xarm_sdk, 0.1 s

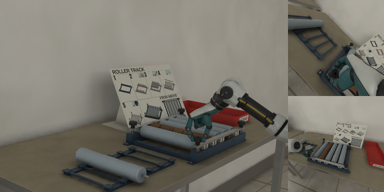R 502 -260 90, 0 0 -100, 100 -3 0, 22, tips 15 28 124, 24 65 125, 5 65 125, -10 43 55, -22 42 51. Base. Camera 100 1214 532, 38 -90 -19, -92 -40 5
arm.set_servo_cartesian([501.5, -259.9, 89.6, -179.9, -0.2, 88.4])
arm.set_gripper_position(195)
arm.move_thumb(14.8, 27.6, 123.8)
arm.move_index(24.5, 64.7, 125.1)
arm.move_middle(5.1, 64.5, 124.7)
arm.move_ring(-10.1, 43.4, 55.5)
arm.move_little(-22.0, 42.1, 50.8)
base.move(0.0, 0.0, 0.0)

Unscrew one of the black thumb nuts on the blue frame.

arm.set_servo_cartesian([501.3, -261.1, 89.9, -179.8, -0.2, 97.9])
arm.set_gripper_position(66)
arm.move_thumb(16.9, 66.1, 106.0)
arm.move_index(20.5, 44.7, 117.3)
arm.move_middle(5.2, 46.6, 116.7)
arm.move_ring(-10.2, 43.7, 55.3)
arm.move_little(-21.6, 42.1, 50.8)
base.move(0.0, 0.2, 0.0)
